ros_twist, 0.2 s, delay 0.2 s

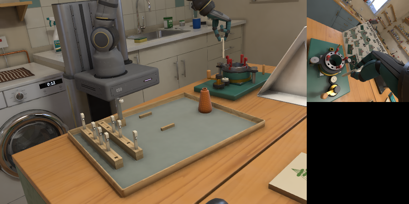R 445 292 1080, 4 2 -100, 74 67 4, 2, tips 13 28 104, 13 48 106, 6 38 54. Base. Camera 1102 -629 1264, -72 59 -36, 66 75 -9

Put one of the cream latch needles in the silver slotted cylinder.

twist: {linear: {x: -0.007, y: 0.015, z: -0.081}, angular: {x: -0.01, y: -0.02, z: 0.26}}
gripper: {position: 0.000}
thumb: {thumb_x: 0.000, thumb_y: 0.000, thumb_z: 0.000}
index: {index_x: 0.000, index_y: 0.000, index_z: 0.000}
middle: {middle_x: 0.000, middle_y: 0.000, middle_z: 0.000}
cmd_vel: {linear: {x: 0.000, y: 0.000}, angular: {z: 0.00}}
